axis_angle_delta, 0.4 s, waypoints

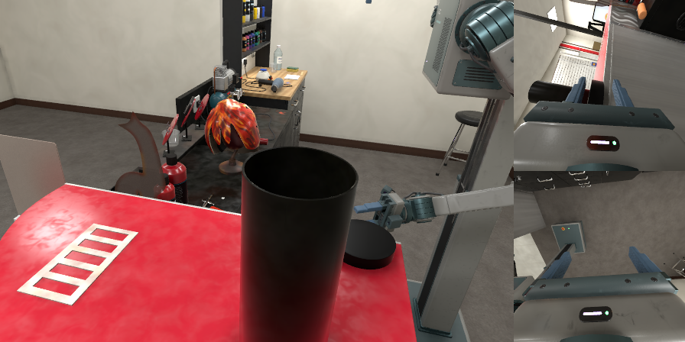R 352 -531 533, 0 0 -100, 0 -100 0, 110. L 313 396 17, 87 50 0, 7 -12 -99, 50. Camera 396 1238 566, 21 -86 -46, -97 -25 3

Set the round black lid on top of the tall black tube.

right position: 0.0 0.0 0.0; rotation: -0.92 -0.40 0.02 0.1
left position: 3.0 3.4 0.2; rotation: -0.87 -0.49 -0.04 0.1
